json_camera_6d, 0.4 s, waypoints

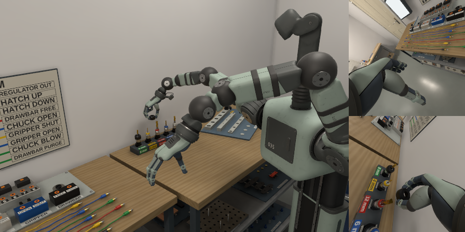R -121 5 1606, 3 94 34, -97 11 -22, 27, tips 12 19 104, 20 59 105, 5 60 105, -8 36 47. L -18 158 793, 3 94 35, 93 -15 34, 81, tips 13 10 103, 18 -89 104, 3 -89 105, -11 -90 102. Base. Camera 1579, -3 -94 -35
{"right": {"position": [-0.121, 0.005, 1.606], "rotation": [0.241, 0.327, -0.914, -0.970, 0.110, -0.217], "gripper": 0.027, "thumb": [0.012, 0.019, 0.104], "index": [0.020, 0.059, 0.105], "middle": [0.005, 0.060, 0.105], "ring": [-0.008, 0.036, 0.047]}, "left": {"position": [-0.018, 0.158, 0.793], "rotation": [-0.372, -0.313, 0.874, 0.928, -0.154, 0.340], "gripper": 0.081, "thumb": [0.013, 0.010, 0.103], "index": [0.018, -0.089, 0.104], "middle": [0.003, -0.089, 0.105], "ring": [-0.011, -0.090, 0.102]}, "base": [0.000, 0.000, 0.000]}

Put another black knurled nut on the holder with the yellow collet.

{"right": {"position": [-0.145, 0.037, 1.569], "rotation": [0.539, 0.274, -0.796, -0.842, 0.204, -0.500], "gripper": 0.013, "thumb": [0.013, 0.032, 0.101], "index": [0.019, 0.054, 0.104], "middle": [0.005, 0.053, 0.103], "ring": [-0.008, 0.036, 0.046]}, "left": {"position": [-0.018, 0.159, 0.793], "rotation": [-0.372, -0.313, 0.874, 0.928, -0.153, 0.340], "gripper": 0.081, "thumb": [0.013, 0.010, 0.103], "index": [0.018, -0.089, 0.104], "middle": [0.003, -0.089, 0.105], "ring": [-0.011, -0.090, 0.102]}, "base": [0.000, 0.000, 0.000]}
